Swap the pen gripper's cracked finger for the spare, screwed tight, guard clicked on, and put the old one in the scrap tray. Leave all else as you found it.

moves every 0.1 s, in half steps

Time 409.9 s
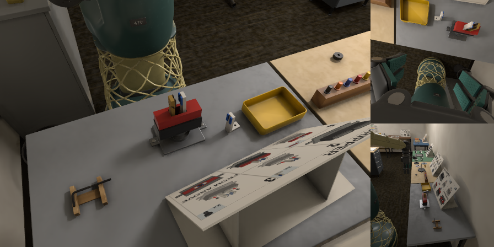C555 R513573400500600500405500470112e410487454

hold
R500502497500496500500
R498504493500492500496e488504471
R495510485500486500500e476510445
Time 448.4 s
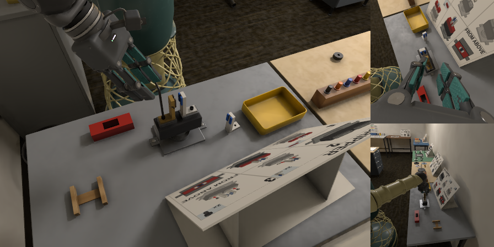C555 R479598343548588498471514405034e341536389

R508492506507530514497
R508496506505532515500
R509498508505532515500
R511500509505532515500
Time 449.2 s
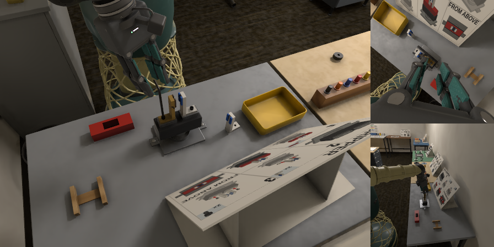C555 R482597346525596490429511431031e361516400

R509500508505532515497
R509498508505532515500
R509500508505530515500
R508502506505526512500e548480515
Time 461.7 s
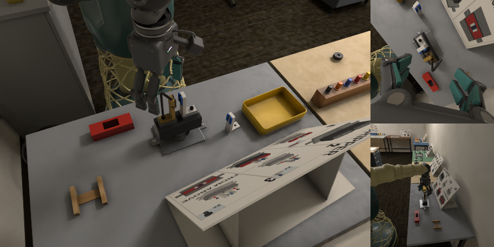C555 R487605346500600500450500413095e379519391

R500500500500598500500
R500498500500598500500e534456547
R500498503500598500500
R500500500500598500500e542460549
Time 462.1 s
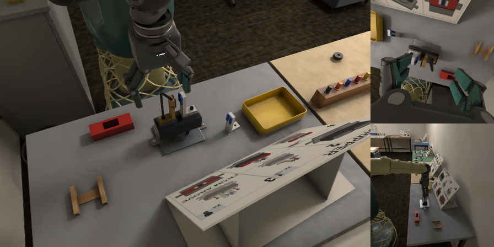C555 R486605347500600500405500470095e387510401

R500498500499598502500
R502498501499598502500e551464554
R502498501500598500500
R500500500500598500500
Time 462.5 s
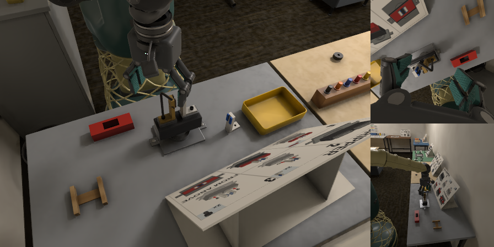C555 R487605347500600500410500543095e398502413

R500500500500598500500e561472558
R502498501499598502500
R500500500499598502500e567480557
R500498500500598500500
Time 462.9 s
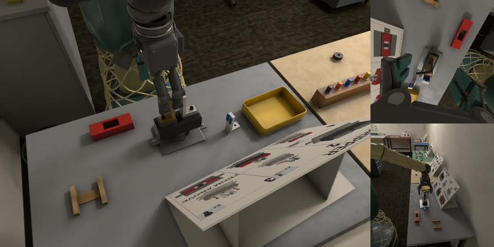C555 R487605346499600500463500593095e412497425

R500500500500596500500
R500500500499596502500e574494558
R502500501499590502500
R500498500500578500500
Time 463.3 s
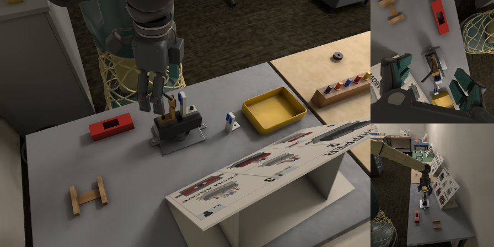C555 R487605346499600501525500597095e428495437

R500500500500562500500
R500500500500544500500
R500500500500526500500e517502514
R499500502500512500500
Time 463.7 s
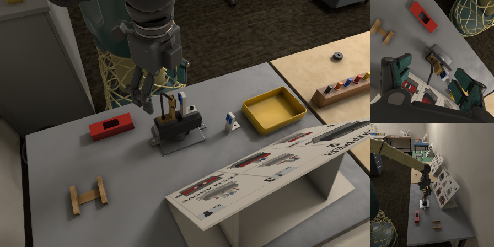C555 R487605346500600501563499578095e436496442

R499500502
hold
R500500500499498502460
R500500500499498502460
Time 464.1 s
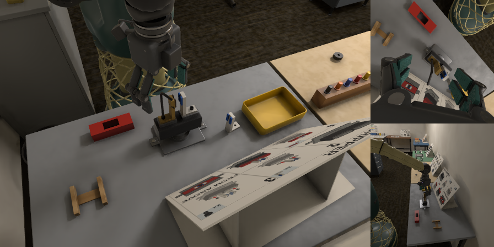C555 R487605346500600501565500576091e437496443

R500500500500500500460
R500498500500500500460
R500500500500500500460
R502500501500500500461
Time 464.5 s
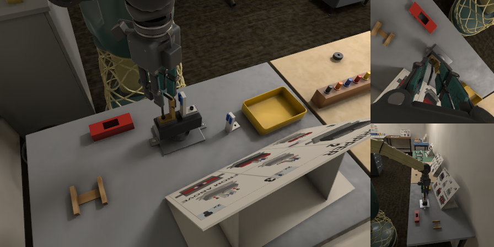C555 R487605346500600500565500576014e437496443

hold
hold
hold
hold
R500500500500486500500
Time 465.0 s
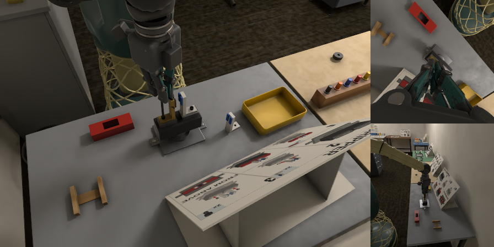C555 R487605346499600500564500577004e437496443

R500500500500472500500
R500500500501456498500e457494474
R499500502501442498500
R498500499498426499500
